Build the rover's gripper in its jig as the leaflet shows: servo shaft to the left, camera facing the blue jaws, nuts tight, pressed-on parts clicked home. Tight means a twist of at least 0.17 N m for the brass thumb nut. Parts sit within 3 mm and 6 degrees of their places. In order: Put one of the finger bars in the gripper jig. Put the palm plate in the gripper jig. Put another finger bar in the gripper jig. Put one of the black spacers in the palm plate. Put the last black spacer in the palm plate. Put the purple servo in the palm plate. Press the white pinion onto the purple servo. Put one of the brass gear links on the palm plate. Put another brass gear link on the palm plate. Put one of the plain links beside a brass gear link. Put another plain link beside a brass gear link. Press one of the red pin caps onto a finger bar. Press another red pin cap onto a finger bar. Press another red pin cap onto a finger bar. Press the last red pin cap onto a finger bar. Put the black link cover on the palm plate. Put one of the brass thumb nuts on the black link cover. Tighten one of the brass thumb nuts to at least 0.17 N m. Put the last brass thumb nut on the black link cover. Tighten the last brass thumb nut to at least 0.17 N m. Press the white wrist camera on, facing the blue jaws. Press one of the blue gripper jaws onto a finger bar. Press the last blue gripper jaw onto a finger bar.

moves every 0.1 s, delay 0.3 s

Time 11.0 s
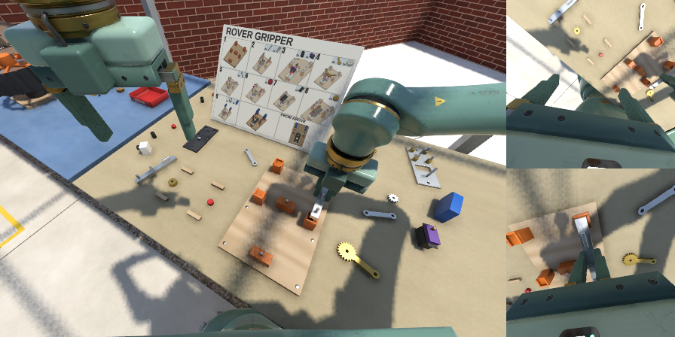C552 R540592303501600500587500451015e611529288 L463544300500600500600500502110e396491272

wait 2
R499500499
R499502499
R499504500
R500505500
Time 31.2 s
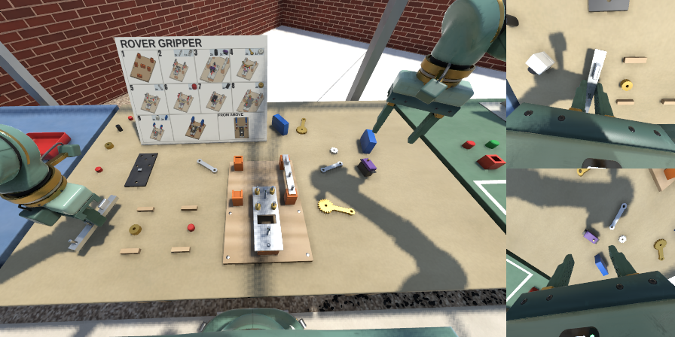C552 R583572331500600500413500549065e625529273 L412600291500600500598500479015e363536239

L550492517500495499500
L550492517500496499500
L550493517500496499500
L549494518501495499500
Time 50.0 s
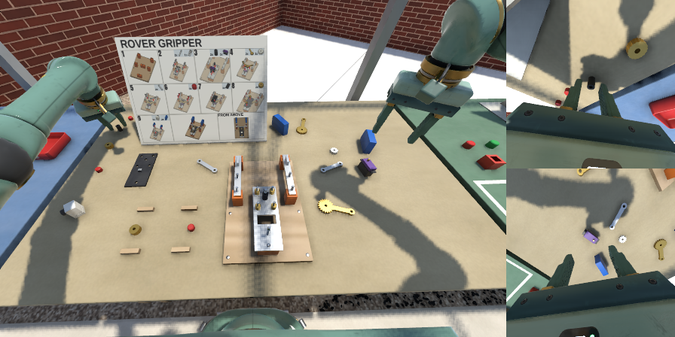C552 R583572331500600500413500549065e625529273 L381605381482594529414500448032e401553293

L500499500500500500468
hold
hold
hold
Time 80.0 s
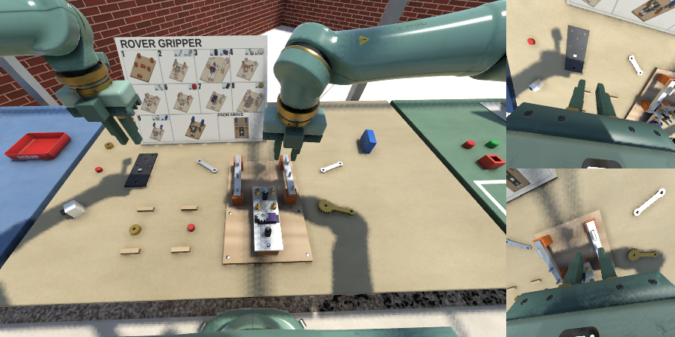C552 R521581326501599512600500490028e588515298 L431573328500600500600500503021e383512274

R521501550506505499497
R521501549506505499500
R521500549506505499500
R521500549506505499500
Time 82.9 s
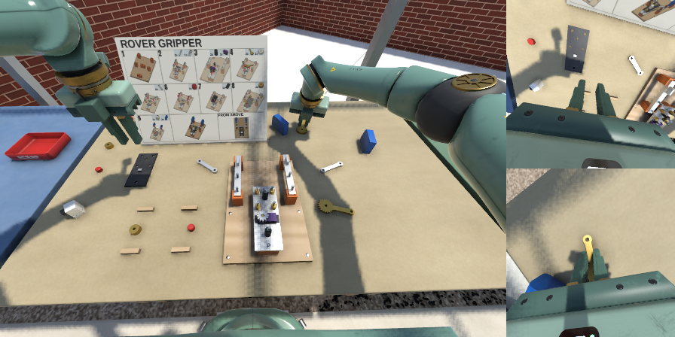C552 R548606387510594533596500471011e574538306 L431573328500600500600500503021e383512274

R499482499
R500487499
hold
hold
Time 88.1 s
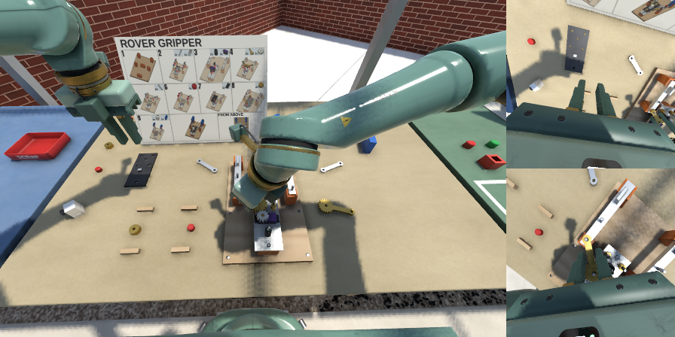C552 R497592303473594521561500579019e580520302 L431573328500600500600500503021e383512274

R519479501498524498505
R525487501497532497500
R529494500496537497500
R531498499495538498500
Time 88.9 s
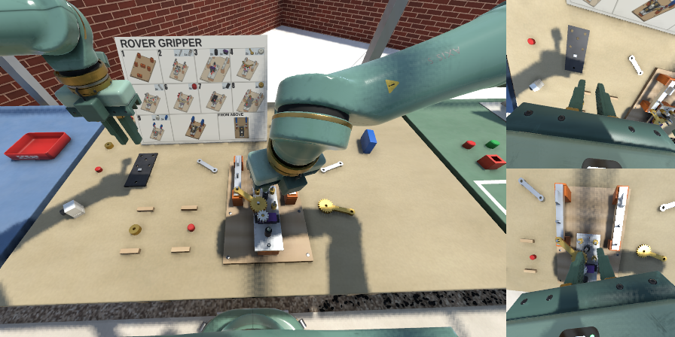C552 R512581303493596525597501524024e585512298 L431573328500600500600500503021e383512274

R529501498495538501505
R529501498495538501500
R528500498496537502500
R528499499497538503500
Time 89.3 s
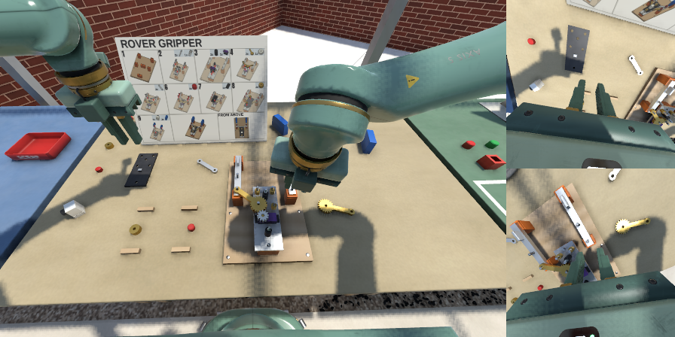C552 R525582303506598518594501465027e592514296 L431573328500600500600500503021e383512274

R528499498497538503500
R527501498497537504500
R526503499498537504500
R526508500499537504500
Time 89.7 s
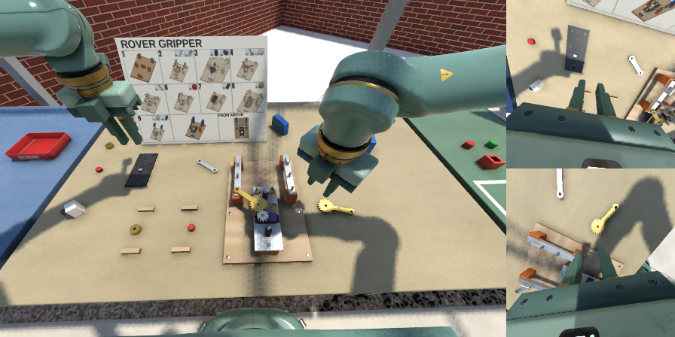C552 R538582302509599507559500420029e603519292 L431573328500600500600500503021e383512274

R525515500499537504500
R523526499500532504500
R519535499501526503500
R511533499501515501500
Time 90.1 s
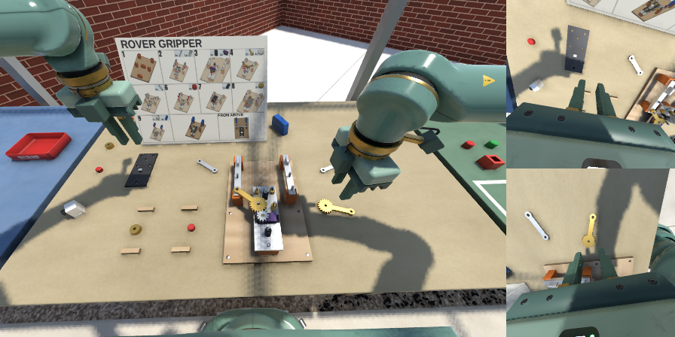C552 R549585302504600500506500400029e615525283 L431573328500600500600500503021e383512274

R503525499500505500500
R500513499500501500500
hold
hold
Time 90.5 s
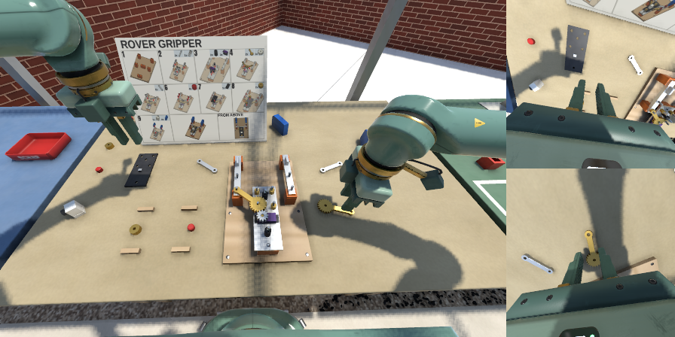C552 R556599301500600500474500403029e623535276 L431573328500600500600500503021e383512274

hold
R500507500
R500515499
R499516498
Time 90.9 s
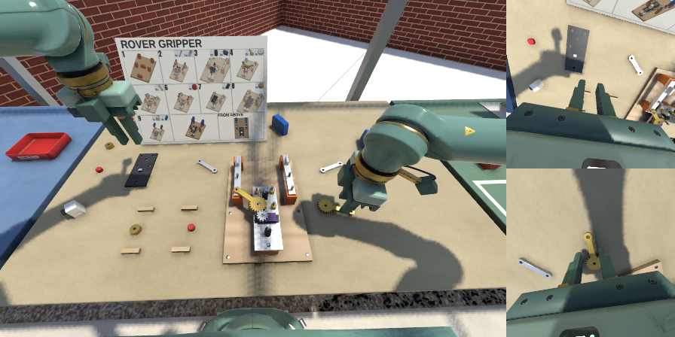C552 R556601301500600500474500403029e623536276 L431573328500600500600500503021e383512274

R499512499501501500500
R499506499
hold
hold
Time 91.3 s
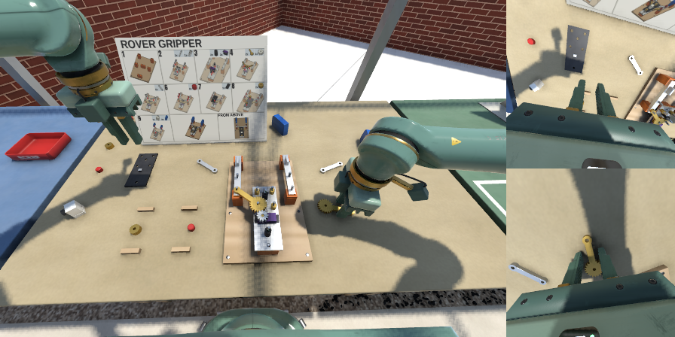C552 R556606301500600500474500403029e623539276 L431573328500600500600500503021e383512274

R500499500500500500471
hold
hold
hold
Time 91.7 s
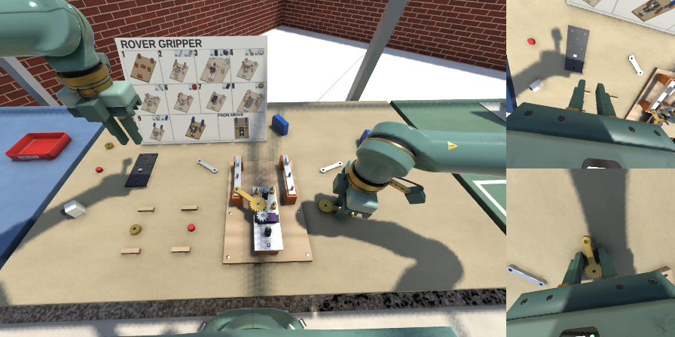C552 R556607301500600500473500404029e623540277 L431573328500600500600500503021e383512274

R500498499
R501491500
R501483501
R500482500
R500485499
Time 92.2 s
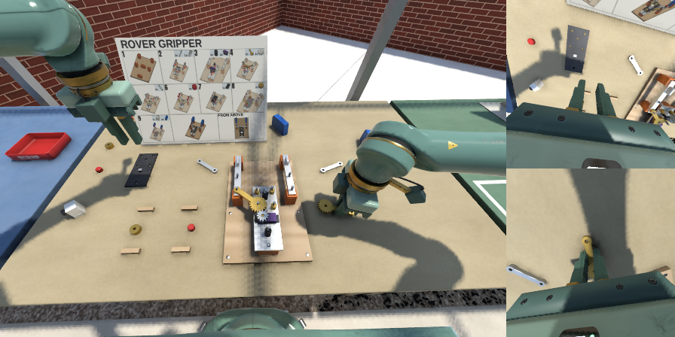C552 R556607301500600500473500404011e622540276 L431573328500600500600500503021e383512274

R500491499
hold
hold
hold
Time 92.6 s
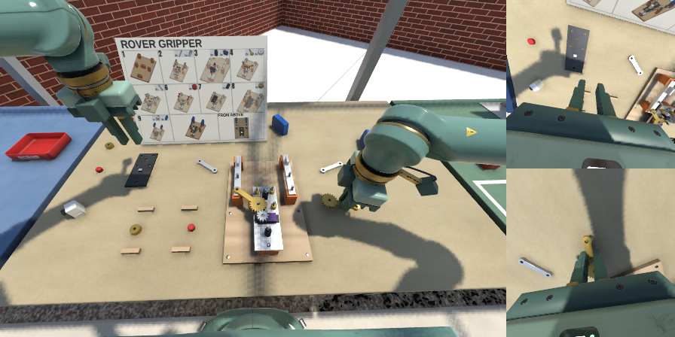C552 R556600301500600500473500404011e623537276 L431573328500600500600500503021e383512274

R490491500500492500500
R479482501500483500500
R470480501500477500500
R465482500500473500500
R462483500500471500500
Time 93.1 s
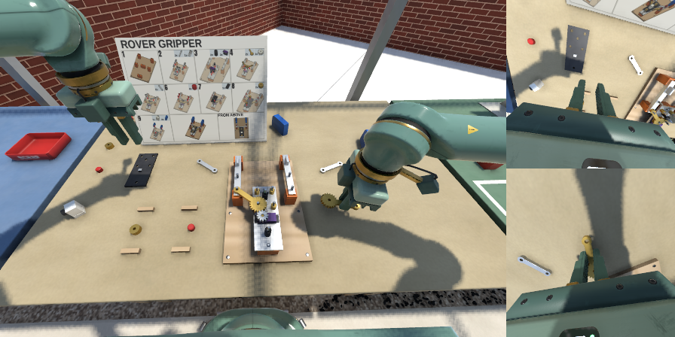C552 R554599301500600500478500402011e622535277 L431573328500600500600500503021e383512274

R462484501500472501500
R463485502500472501500
R464486502500472500500
R465488501500474500500
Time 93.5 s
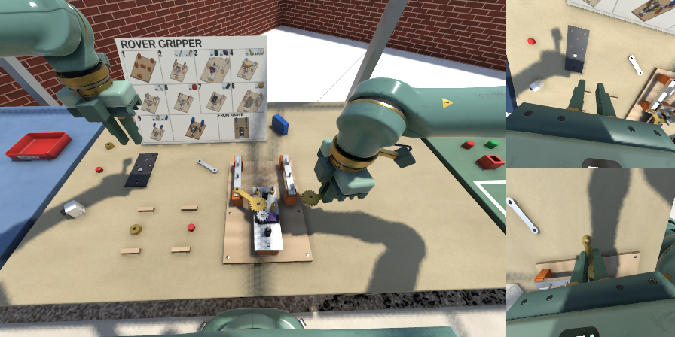C552 R540590302501600500517500401011e610530289 L431573328500600500600500503021e383512274

R470493501500478501500
R483503500500486501500
R495512499
R500510499
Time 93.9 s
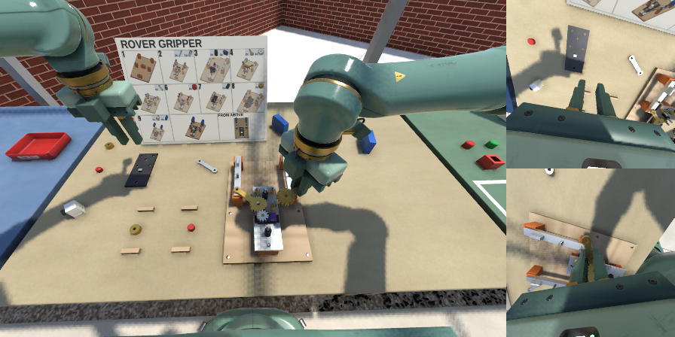C552 R524585303501600500556500417011e595524298 L431573328500600500600500503021e383512274

hold
hold
hold
R500500500
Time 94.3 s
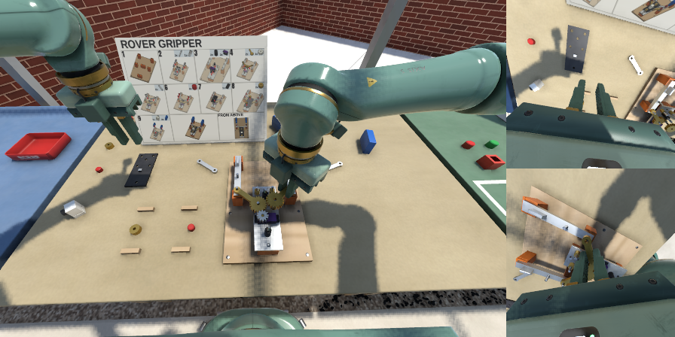C552 R519588303500600500566500425011e591525300 L431573328500600500600500503021e383512274

R500501501
R500504501
R500508500
R500511500
R500511500
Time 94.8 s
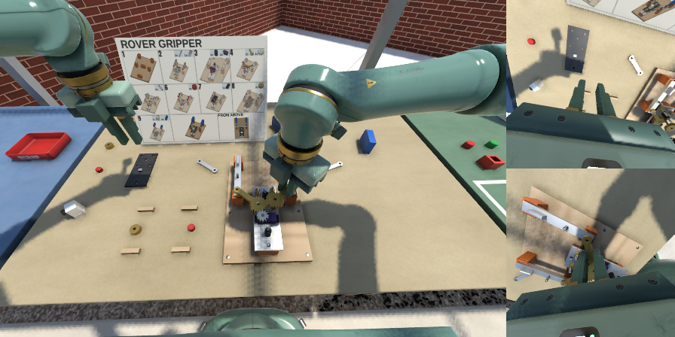C552 R519588303500600500565500424011e591526300 L431573328500600500600500503021e383512274

R500506500
hold
hold
R500501500500500500514
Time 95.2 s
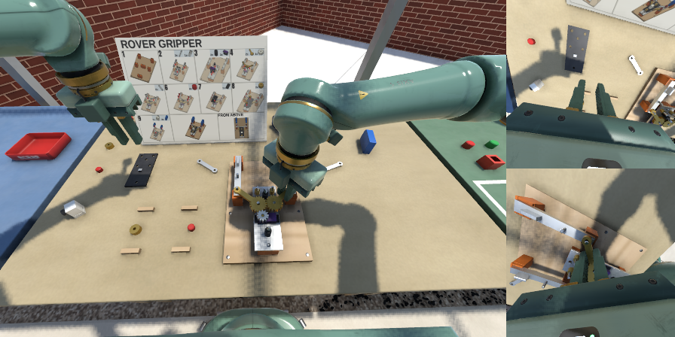C552 R519593303500600500566500424011e591528300 L431573328500600500600500503021e383512274

R500501500500500500508
hold
hold
hold
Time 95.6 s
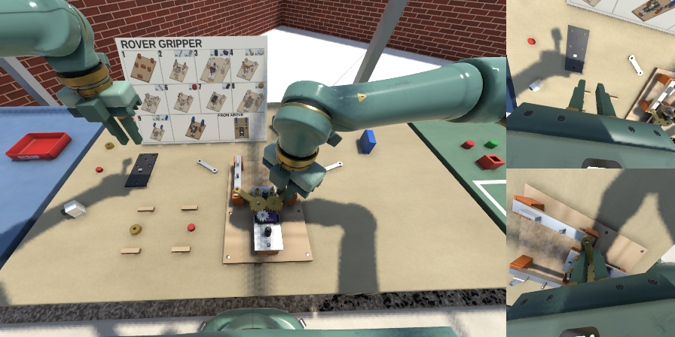C552 R519593304500600500566500425025e591528300 L431573328500600500600500503021e383512274

hold
R500489499
R503479501500501500505
R515479512500503500500
R529484523500506500500
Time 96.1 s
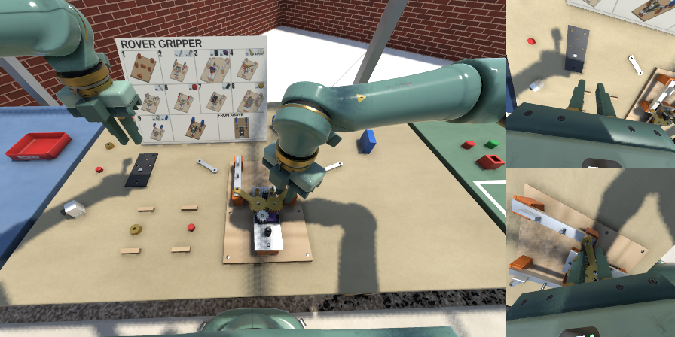C552 R519593303500600500566500425019e591528300 L431573328500600500600500503021e383512274

R538491530500509500500
R541498532500509500500
R543499534500509500500
R543500534500510499504
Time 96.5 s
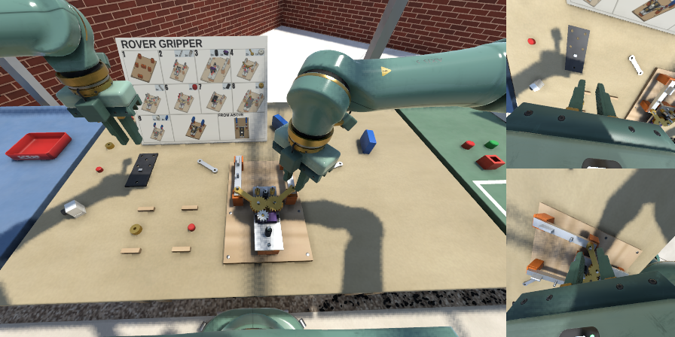C552 R528585310500600500560500420024e600524295 L431573328500600500600500503021e383512274

R543504534500510499500
R542512532501509499500
R535524526501507500500
R526534519501505500500
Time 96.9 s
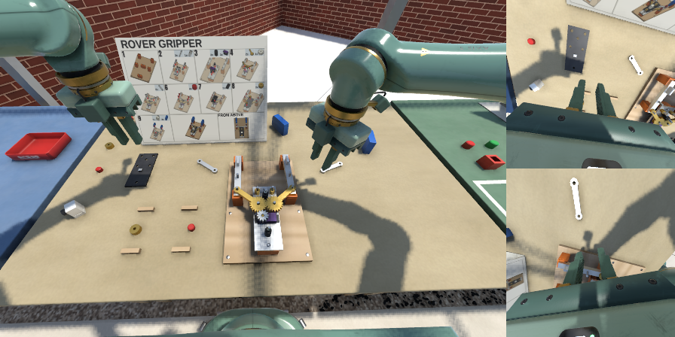C552 R544585323500600499550500413028e608524290 L431573328500600500600500503021e383512274

R514532510
R506525502501501499505
R501514499
R500504499500500500497
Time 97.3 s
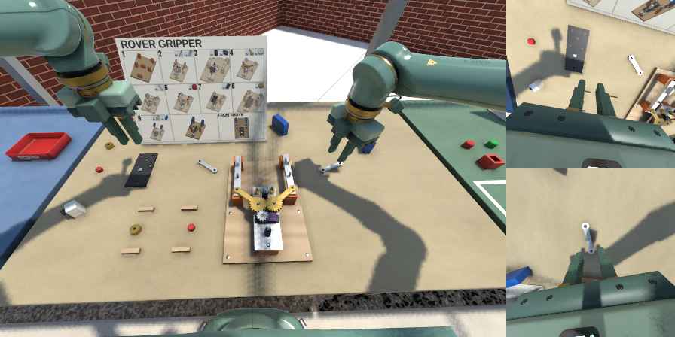C552 R559594335499600500540500408028e613529286 L431573328500600500600500503021e383512274

hold
hold
hold
hold
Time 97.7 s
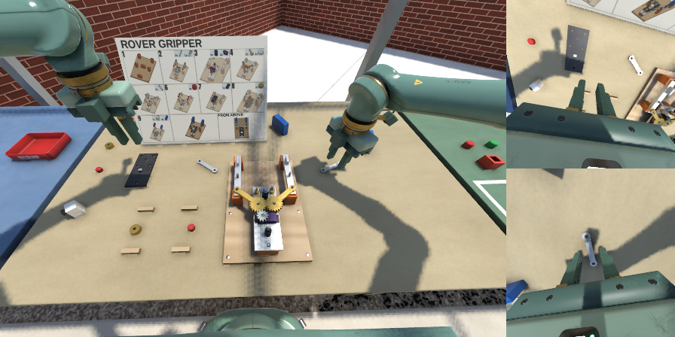C552 R561601335500600500539500408030e613533287 L431573328500600500600500503021e383512274

R499506499
R499513499
R499514500
R499510500
R499506500
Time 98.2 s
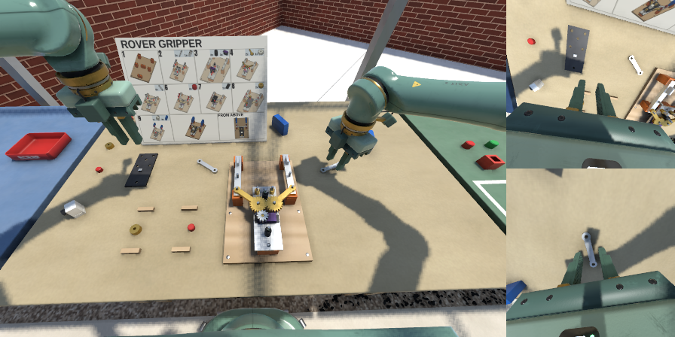C552 R561603335500600500539500408030e613533287 L431573328500600500600500503021e383512274

hold
hold
R500499499500500500470
hold
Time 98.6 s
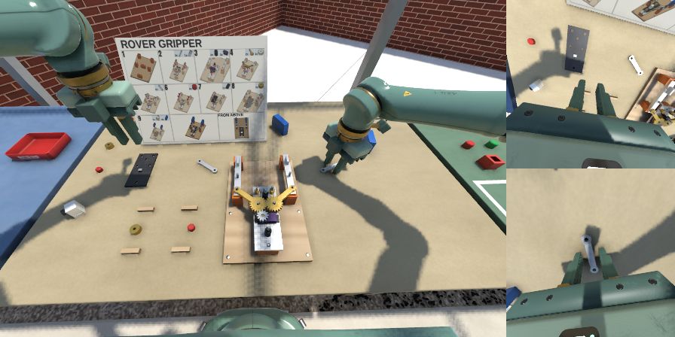C552 R560607335500600500539500408030e612536288 L431573328500600500600500503021e383512274

hold
hold
R500498500
R500490500
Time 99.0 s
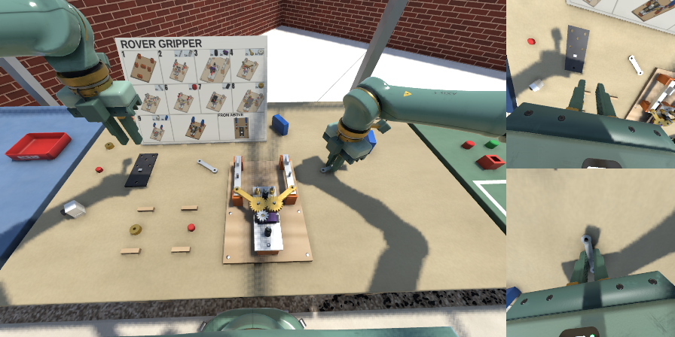C552 R560607335500600500539500408011e612536288 L431573328500600500600500503021e383512274

R499483500
R499482500
R500485499
R500491499
hold
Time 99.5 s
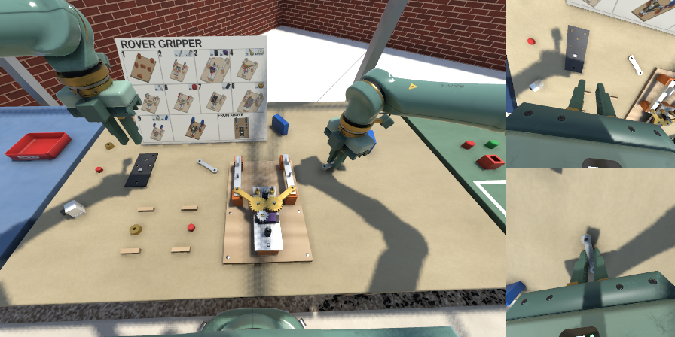C552 R560603335500600500539500408011e612534287 L431573328500600500600500503021e383512274

hold
R498484499
R495469497501499500500
R486462491500497500500
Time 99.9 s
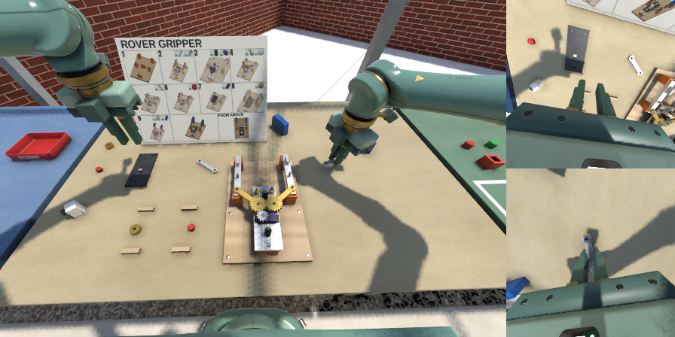C552 R560599335500600500539500408011e612532287 L431573328500600500600500503021e383512274

R476464485500494500500
R465475480500492499500
R458487476499491499500
R455495476499490500500
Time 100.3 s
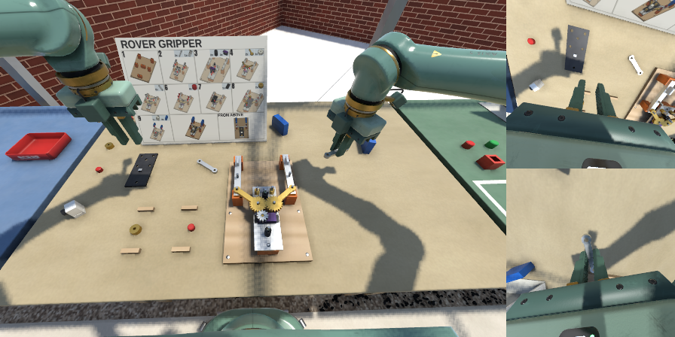C552 R556587333500600501542501409011e612527287 L431573328500600500600500503021e383512274

R455499477500490501500
R458500477500491501500
R461501477500492501500
R466503481500493501500
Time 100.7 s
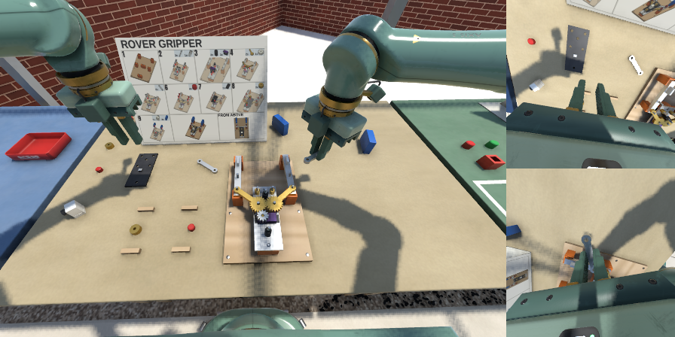C552 R537582323501600500555500416011e604522292 L431573328500600500600500503021e383512274

R472506485500494500500
R484511491499496500500
R495514497
R500509500
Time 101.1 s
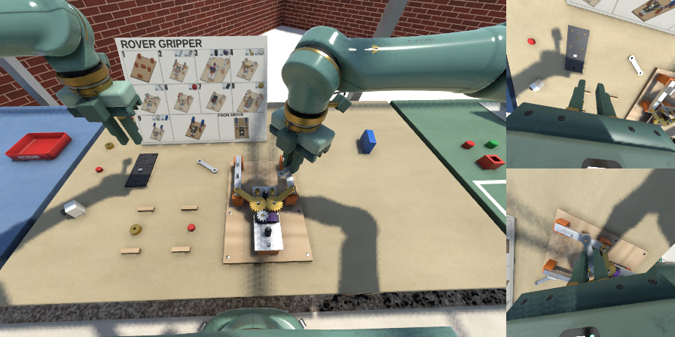C552 R521583315501600501564500423011e593522298 L431573328500600500600500503021e383512274

hold
R500499499
hold
hold
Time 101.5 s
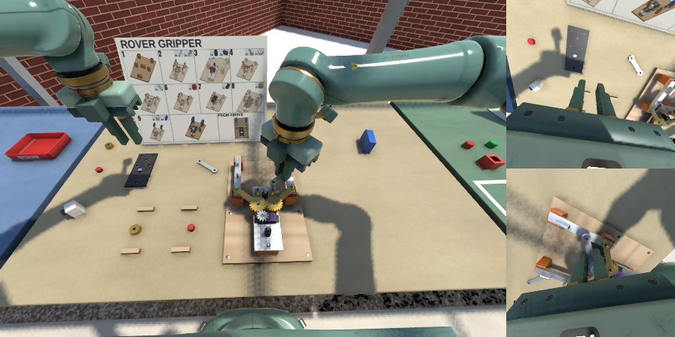C552 R518587313500600500566499425011e589525300 L431573328500600500600500503021e383512274

hold
R500500499
R500501499501500501500
R500504499
R500506499500500500500
R500507499
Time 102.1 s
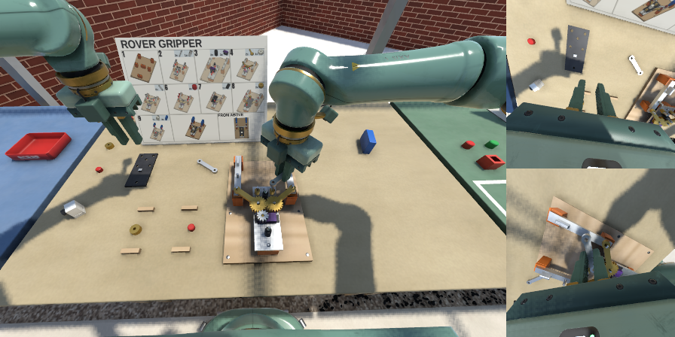C552 R518587313500600500566500425011e589525300 L431573328500600500600500503021e383512274

R500508499
R501509500
R501508499
R500505499
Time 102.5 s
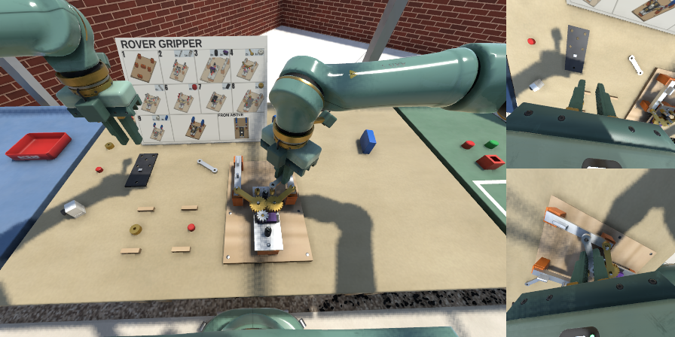C552 R518590313500600500566500425011e589526301 L431573328500600500600500503021e383512274

hold
R500500500
hold
R500500500500500500514
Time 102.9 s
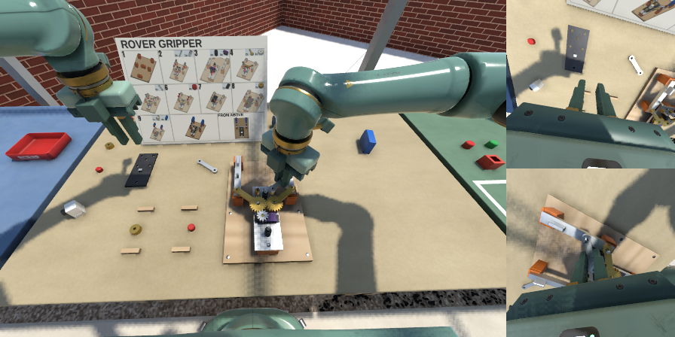C552 R518593313500600500566500425011e589528301 L431573328500600500600500503021e383512274

R500500500500500500508
hold
R500500499
hold
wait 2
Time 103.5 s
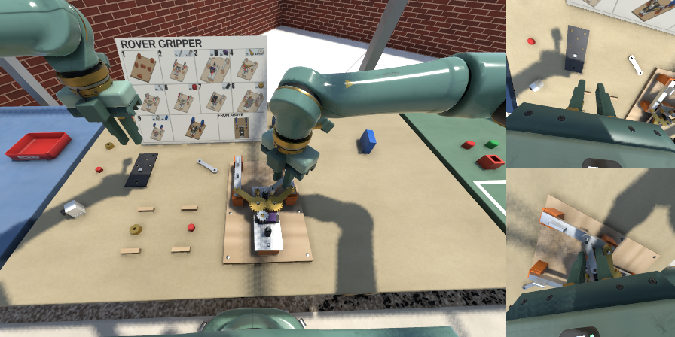C552 R518593313500600500566500425019e589528301 L431573328500600500600500503021e383512274

R500489500 L510506502500493500504
R503478500 L521513504500485500500
R517476500 L529518507500479500500
R532478500 L533521508501476500500
R542482499 L534522508501475500500
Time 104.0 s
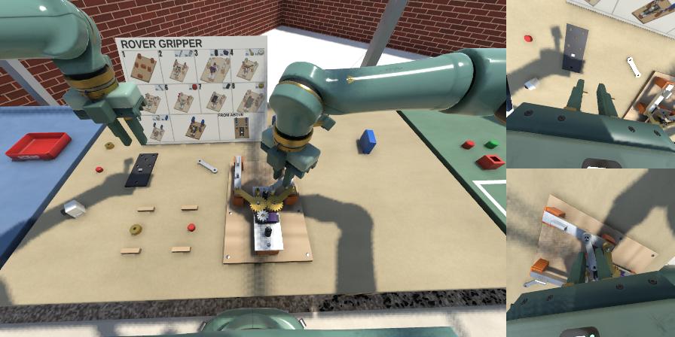C552 R519590313500600500566500425019e589527301 L434575329500600499599500510025e384512275

R547487498 L534522509501474500503
R550489498 L533523509500474500500
R551490498 L533523508500475499500
R550490498 L532523508501476499500
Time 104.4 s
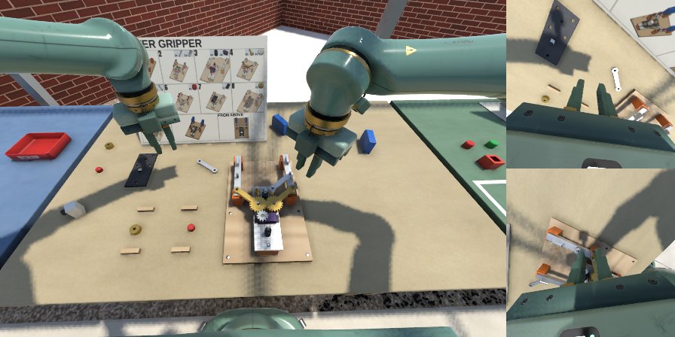C552 R533581313500600500566501425019e600522294 L448585332500600500589500545028e394511285

R549489498 L528522507501478500500
R550489499 L519520505501485500500
R550490499 L511517503501491499505
R548491499 L504510501
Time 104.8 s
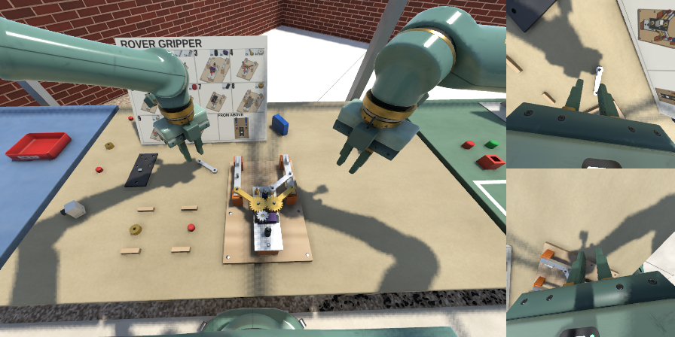C552 R555577312499600500566501425019e617521280 L462595336500600500567500574028e408512294

R544493499 L501503500500499500497
R534498499
R524502498
R512502499
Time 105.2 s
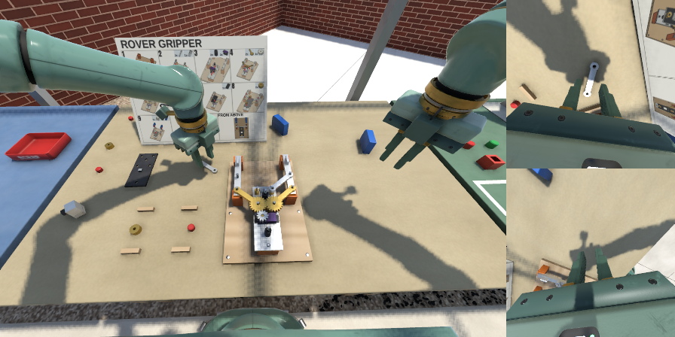C552 R576573312499600500566501425019e629522264 L466601337500600500558500582031e414516297

hold
hold
L499506499
L499513499
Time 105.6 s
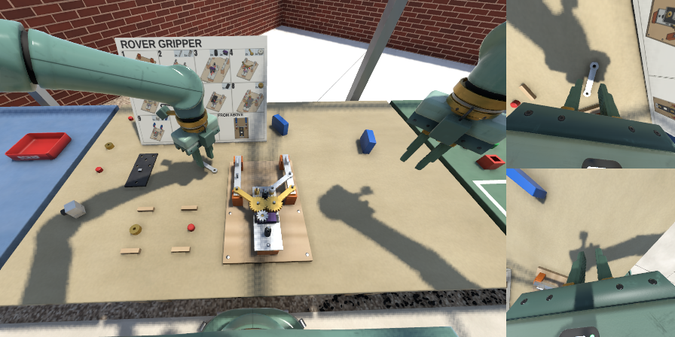C552 R584573311499600500566500425019e632525257 L466601337500600500557500582029e414516298

L500514499
L500511499501501500500
L500506499
L500502499
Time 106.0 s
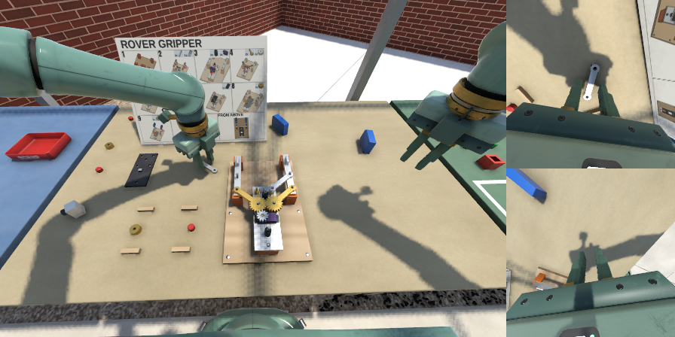C552 R584573311500600500566500425019e632525257 L466605337500600500557500582029e414517298

hold
L500500499500500499470
hold
hold
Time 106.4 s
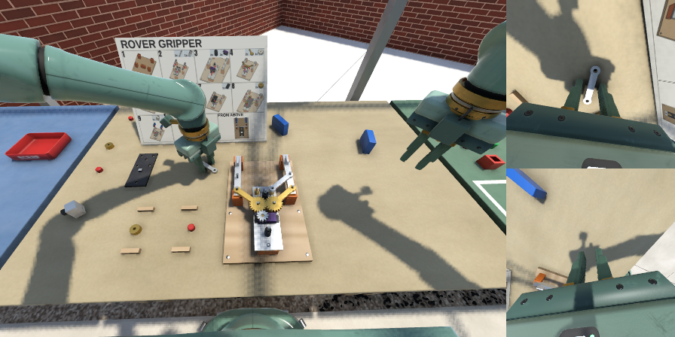C552 R584573311500600500566500425019e632525257 L466607337500600501558500581029e414519299

L500499500
L500498500
L500491499
L500483499
L500482500
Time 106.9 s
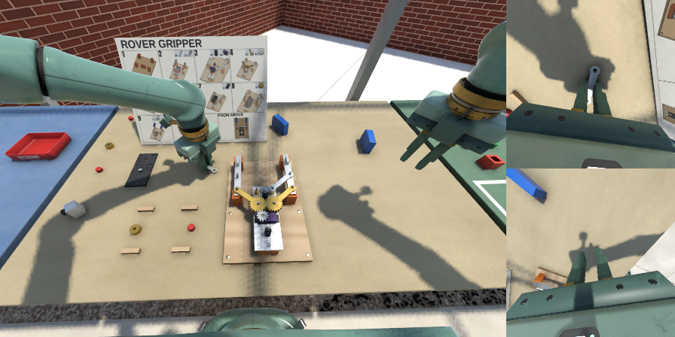C552 R584573311500600500566500425019e632525257 L466607337501600500558499581011e414519298

L500486499
L500492500
hold
hold
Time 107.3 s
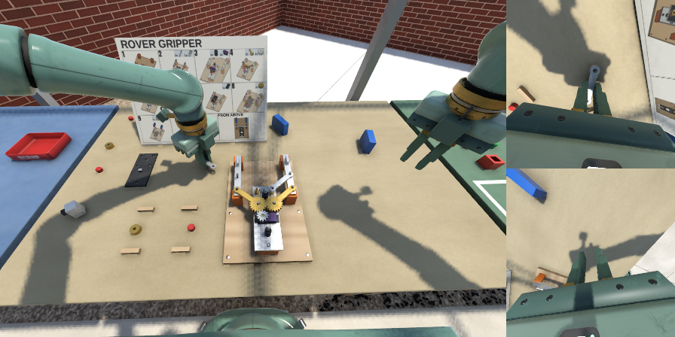C552 R584573311500600500566500425019e632525257 L466602337501600501558499581011e413516297

L500500499
L500497499
L502482497
L506466495
L515460487
